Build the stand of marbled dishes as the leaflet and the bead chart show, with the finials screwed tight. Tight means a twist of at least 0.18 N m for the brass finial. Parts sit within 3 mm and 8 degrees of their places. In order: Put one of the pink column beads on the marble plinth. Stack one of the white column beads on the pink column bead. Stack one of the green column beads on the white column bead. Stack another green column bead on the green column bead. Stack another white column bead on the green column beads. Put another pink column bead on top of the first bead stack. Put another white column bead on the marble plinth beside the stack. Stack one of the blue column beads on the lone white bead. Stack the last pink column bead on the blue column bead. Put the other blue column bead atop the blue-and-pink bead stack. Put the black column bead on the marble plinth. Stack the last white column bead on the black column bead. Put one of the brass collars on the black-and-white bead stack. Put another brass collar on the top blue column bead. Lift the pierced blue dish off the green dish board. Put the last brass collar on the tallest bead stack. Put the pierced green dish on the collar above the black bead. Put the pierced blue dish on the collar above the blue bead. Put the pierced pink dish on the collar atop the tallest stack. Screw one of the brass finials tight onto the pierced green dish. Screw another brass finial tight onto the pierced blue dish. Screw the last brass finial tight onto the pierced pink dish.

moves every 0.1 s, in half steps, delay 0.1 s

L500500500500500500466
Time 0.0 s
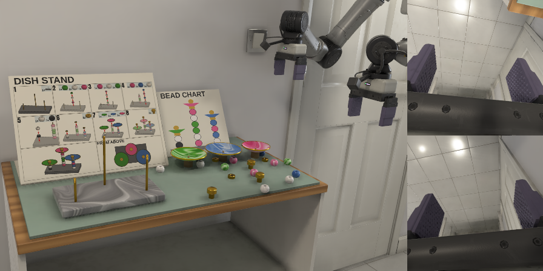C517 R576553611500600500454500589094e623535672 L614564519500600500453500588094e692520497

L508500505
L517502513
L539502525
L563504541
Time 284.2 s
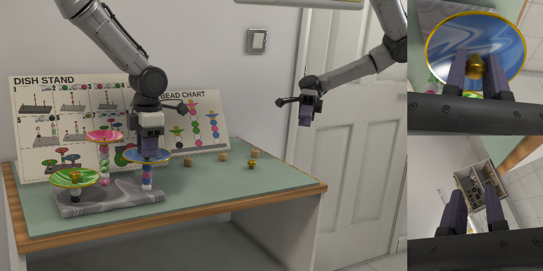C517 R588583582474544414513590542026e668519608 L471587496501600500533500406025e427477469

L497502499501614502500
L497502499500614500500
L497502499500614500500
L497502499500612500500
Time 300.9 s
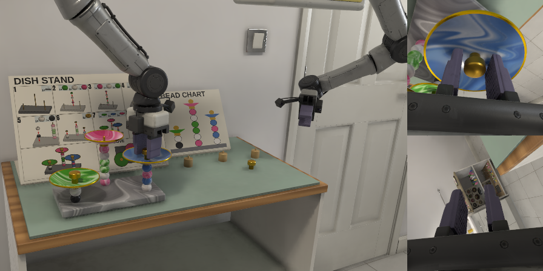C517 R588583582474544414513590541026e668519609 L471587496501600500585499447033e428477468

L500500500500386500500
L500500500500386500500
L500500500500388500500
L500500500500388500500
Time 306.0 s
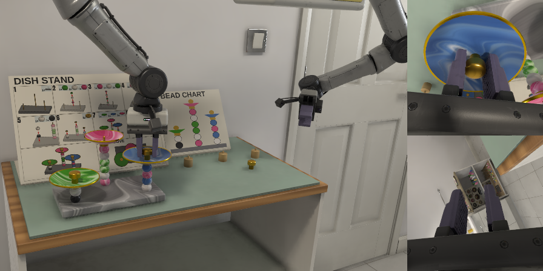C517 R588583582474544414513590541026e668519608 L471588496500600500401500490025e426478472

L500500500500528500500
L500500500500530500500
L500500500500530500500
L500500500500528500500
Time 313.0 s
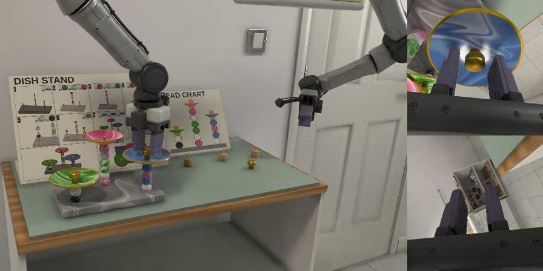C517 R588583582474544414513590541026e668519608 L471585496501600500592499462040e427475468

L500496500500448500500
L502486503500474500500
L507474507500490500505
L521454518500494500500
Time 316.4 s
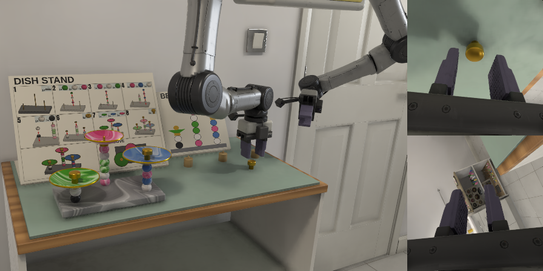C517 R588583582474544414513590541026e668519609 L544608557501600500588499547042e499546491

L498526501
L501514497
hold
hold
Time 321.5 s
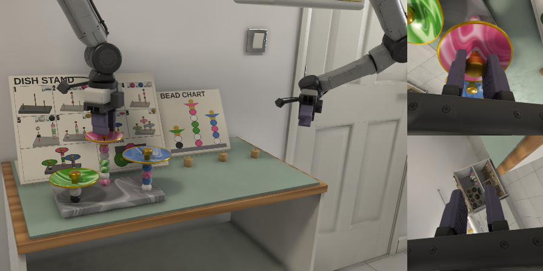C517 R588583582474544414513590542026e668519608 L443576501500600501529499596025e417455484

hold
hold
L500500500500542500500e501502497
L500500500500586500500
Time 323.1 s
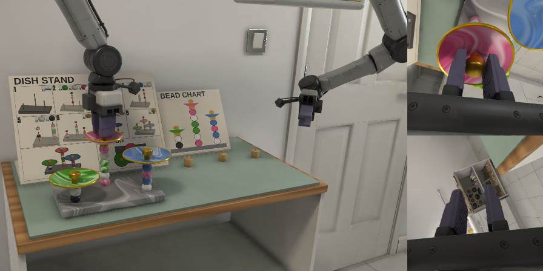C517 R587583582474544414513590541026e668519608 L443577501501600500558500418025e418456483

L500500500500608500500e500502496
L500500500500608500500
L500500500500608500500e498502497
L500502500500608500500
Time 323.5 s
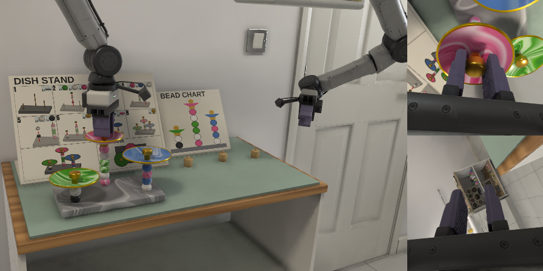C517 R588583582474544414513590541026e668519608 L443577501500600499484499401025e418456483

L500502500502608499500e499502494
L500502500500608500500
L500502500500608500500e500502496
L500502500500608500500e500504496
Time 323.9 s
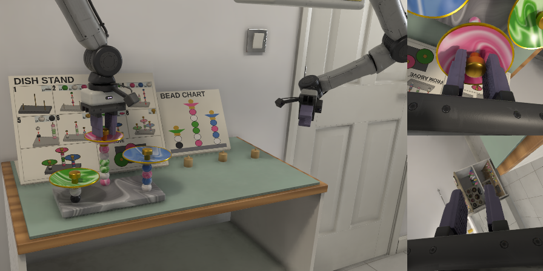C517 R588583582474544414513590541026e668519608 L443577501500600499419499441025e418456483

L500502500500608500500
L500502500500608500500e499502498
L500502500500608500500
L501502502500600500514
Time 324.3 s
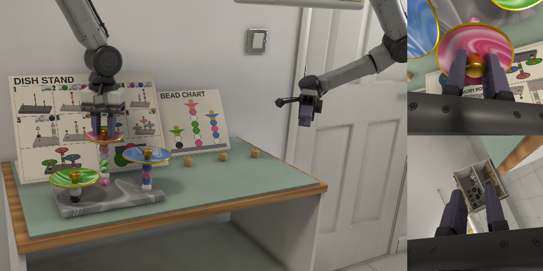C517 R588583582474544414513590542026e668519608 L443578501499600499401499515025e418456483

L500502500500568500508
L500502500500532500500
hold
hold
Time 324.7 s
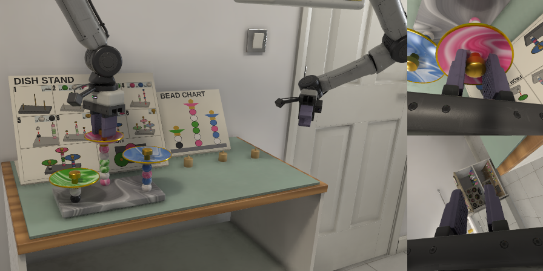C517 R587583582474544414513590541026e668519608 L443578501499600500421500561026e417456485

hold
hold
hold
L500500500500456500500
L500500500500412500500
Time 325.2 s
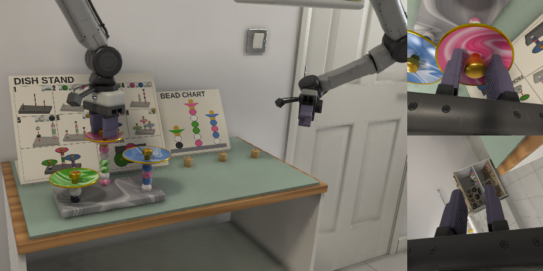C517 R588583582474544414513590541026e668519608 L443578501499600500421500561033e417456484

L501500502502392499500
L500500500502392499500
L500500500500390500500
L500500500500390500500
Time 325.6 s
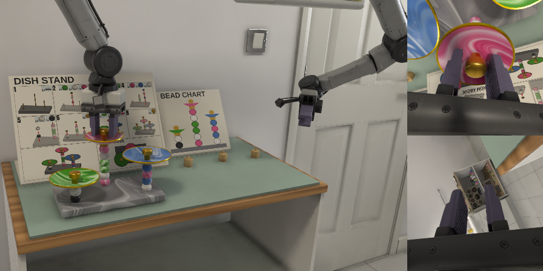C517 R588583582474544414513590541026e668518608 L443578501500600500400500497033e418456481

L500500500500390500500
L500500500500390500500
L500500500500390500500
L502500499500390500500
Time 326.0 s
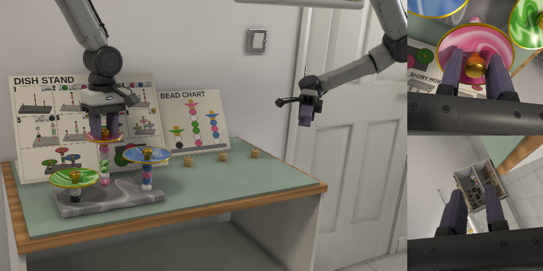C517 R588583582474544414513590541026e668518608 L443578502500600500432500426033e419457479

L499500498500392500500
L500502500500392500500
L498502501500390500500
L500500500500390500500
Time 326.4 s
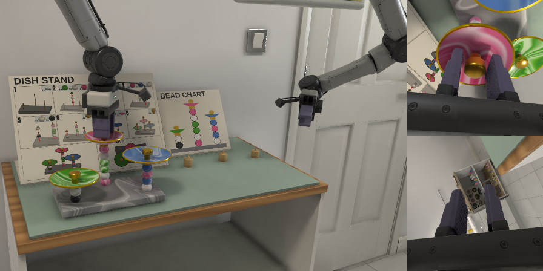C517 R588583582474544414513590541026e668518608 L443578502500600500504500400033e420457478

L499500498500390500500
L500500500500390500500
L500500500500390500500
L500500500500390500500
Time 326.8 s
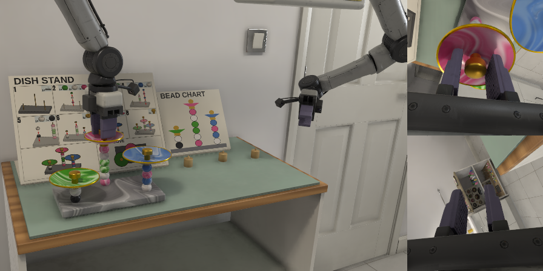C517 R588583582474544414513590541026e668519608 L443578501500600500574500433033e420457477

L500500500500390500500
L500500500500392500500
L499500498500392500500
L500500500500390500500
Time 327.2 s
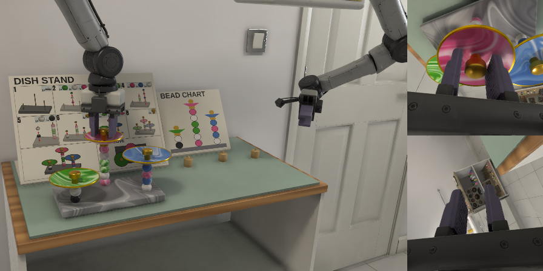C517 R588583582474544414513590542026e668519608 L443578501500600500600500506033e420457477

L500500500500390500500
L500500500500390500500
L499502498500390500500
L500502500500390500500
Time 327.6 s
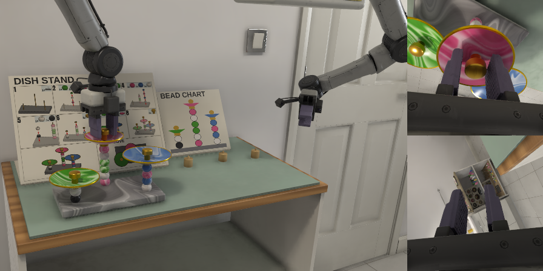C517 R588583582474544414513590541026e668519608 L443578501500600500566500575033e420457476

L500500500500392500500
L500500500500398500467
L500500500500432500500
L500500500500468500500
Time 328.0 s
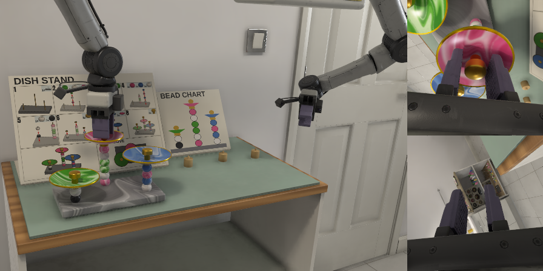C517 R588583582474544414513590541026e668518608 L443578501500600500495500600033e421458476

hold
hold
hold
hold
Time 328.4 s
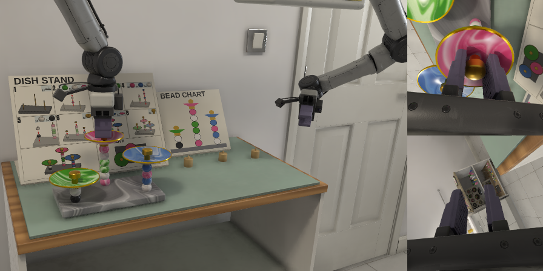C517 R588583582474544414513590542026e668519608 L443578501500600500481500598025e421458476

hold
L500500500500544500500
L500500500500590500500
L500498500502612499500
L500498500502614499500
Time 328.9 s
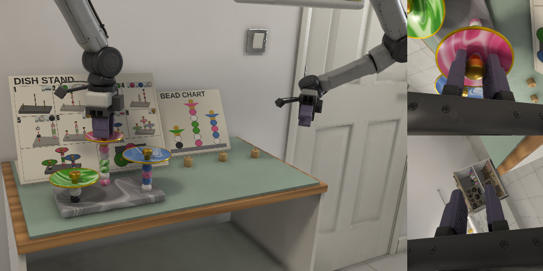C517 R588583582474544414513590542026e668519608 L443578501500600500522500598025e421458476

L502498499500614500500
L502500499500614500500
L502500499500612500500
L502500499500612500500
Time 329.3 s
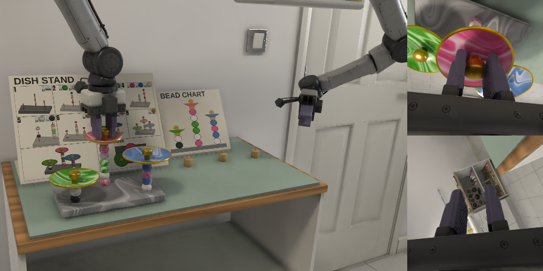C517 R588583582474544414513590542026e668519608 L443578501500600500586500551025e420458476

L501500497500614500500
L501500497500614500500
L501500497499614498500
L501500497500614500500
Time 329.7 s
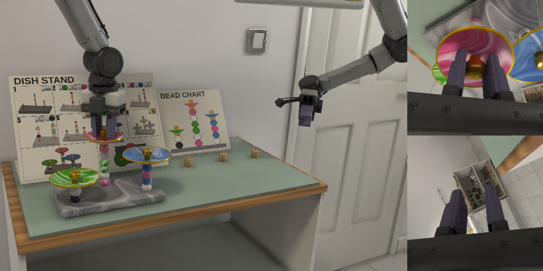C517 R588583582474544414513590542026e668518608 L443578502500600500596500472025e420458477

L499500498500614500500
L498498497498614501500
L498498497498614501500
L498498497500614500500
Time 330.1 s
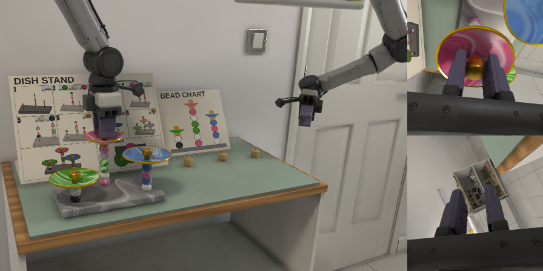C517 R588583582474544414513590542026e668519608 L443578502500600500545500411025e420458477

L498498497500614500500
L496498498500614500500
L496500498500614500500
L497500499500612500500
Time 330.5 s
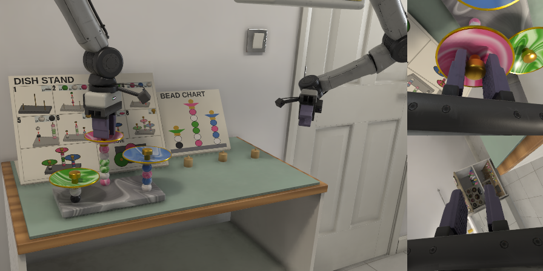C517 R588583582474544414513590542026e668519608 L444578501501600499466500406025e420457478

L497500499501614502500
L497500499501614502500
L498500501500614500500e496498509
L498500501500614500500
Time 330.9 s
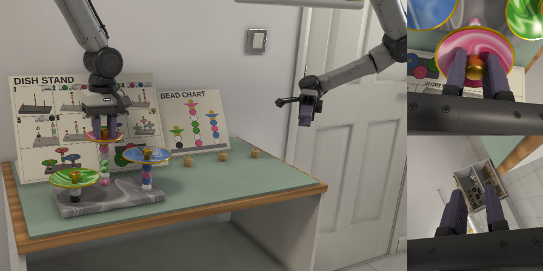C517 R588583582474544414513590542026e668518608 L444578501500600500408500460025e420457478

L498500501500614500500
L498500501500606500515
L498500501500572500508
L499500503500532500500
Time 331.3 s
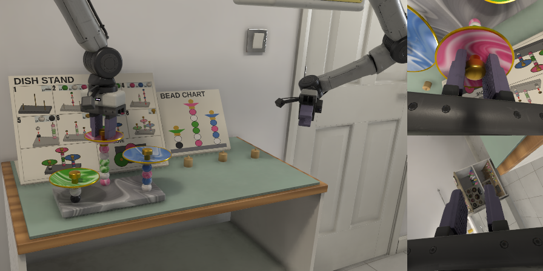C517 R588583582474544414513590542026e668519609 L443578501500600500407500536025e419457480

L499500503500508500500
hold
L501500497500500500500
hold
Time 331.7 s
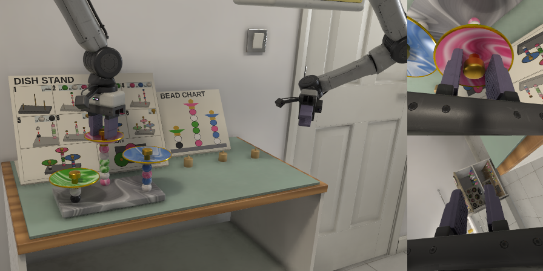C517 R588583582474544414513590542026e668519609 L443578501499600500409500542033e419457481

L500500500
hold
hold
hold
L500500500500456500500
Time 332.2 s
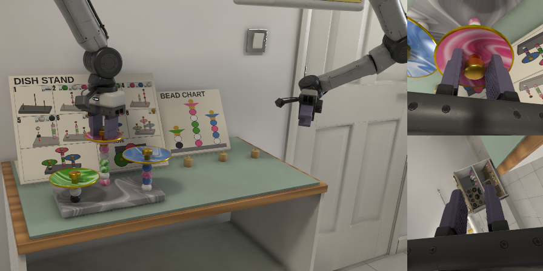C517 R588583582474544414513590541026e668519609 L443578501499600500409500543033e419457481

L500500500500414500500
L500500500500394500500
L500500500500394500500
L500500500500392500500
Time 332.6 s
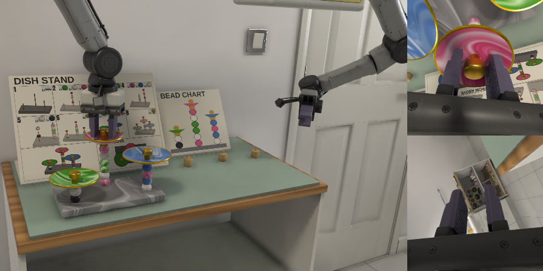C517 R588583582474544414513590541026e668519609 L443578501500600500400500495033e419457480

L500500500500392500500
L502500499500392500500
L502500499500392500500
L500498500500394500500
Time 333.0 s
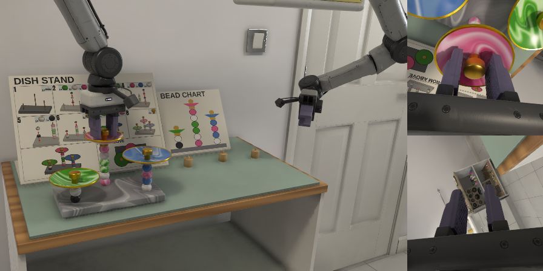C517 R588583582474544414513590541026e668519609 L443578501500600499432500427033e419457478

L500498500500394500500
L500500500500392500500
L500500500500392500500
L498500501500394500500
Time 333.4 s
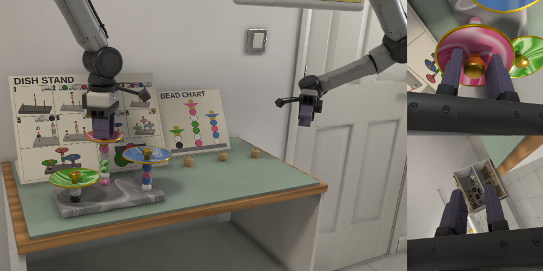C517 R588583582474544414513590541026e668519609 L443578501500600500503500400033e420457478

L500500500500394500500
L500500500500392500500
L500500500500392500500
L500500500500392500500
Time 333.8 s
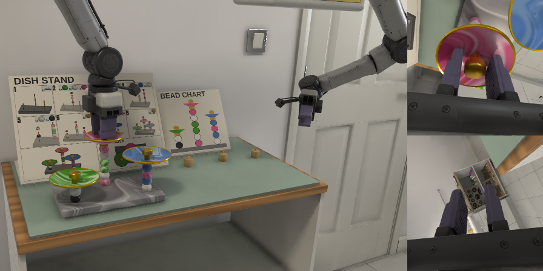C517 R588583582474544414513590541026e668519609 L443578501500600500572500430033e420457477

L500500500500392500500
L500498500500392500500
L500498500500394500500
L500500500500394500500
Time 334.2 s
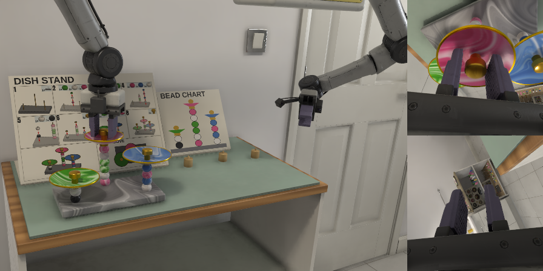C517 R588583582474544414513590541026e668519609 L443578501500600500600500491033e420457476

L500500500500392500500
L499500498499392498500
L500500500500392500500
L500500500500394500500
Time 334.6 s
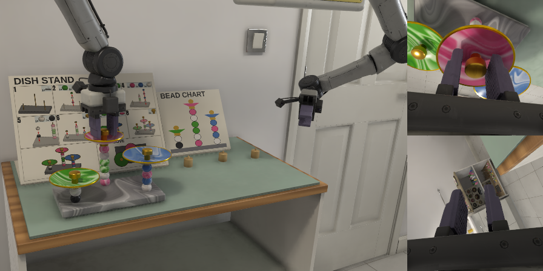C517 R588583582474544414513590541026e668519609 L443578501500600500571500570033e421457476

L501500502500394500500
L500500500500392500500
L500500500500398500467
L499500498500432500500
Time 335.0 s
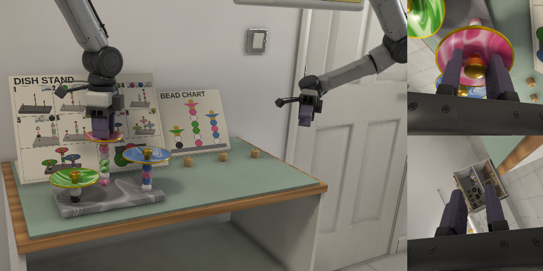C517 R588583582474544414513590541026e668519609 L443578501500600500512500599033e421458476

L499500498500470500500
L500500500500492500500
hold
hold
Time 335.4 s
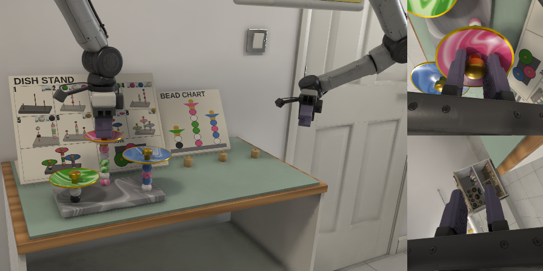C517 R588583582474544414513590542026e668519609 L443578501500600500471500596025e421457475

hold
hold
L500500500500542500500
L500500500500586500500
L500500500500606500500
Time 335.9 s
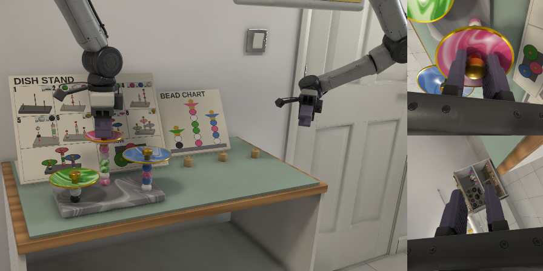C517 R588583582474544414513590542026e668519609 L443578501500600500490500599025e421458475

L502500499500608500500
L502500499500608500500
L502500499500608500500
L502500499500608500500
